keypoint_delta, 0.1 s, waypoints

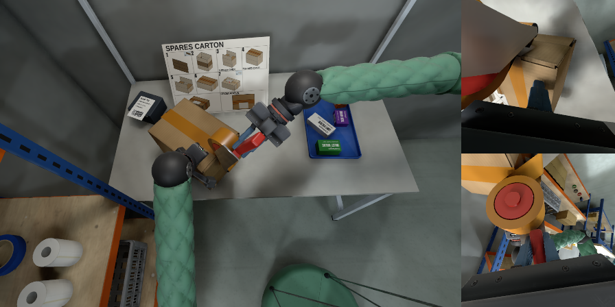R -3 522 269, -72 54 -44, 69 44 -58, 22. L -144 637 301, 7 84 54, -73 41 -54, 0. Base. Camera 845, -5 90 44, 100 6 0

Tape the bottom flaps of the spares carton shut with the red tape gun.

R527500480511506490481489516 L503509500501501498501502498 B500500500
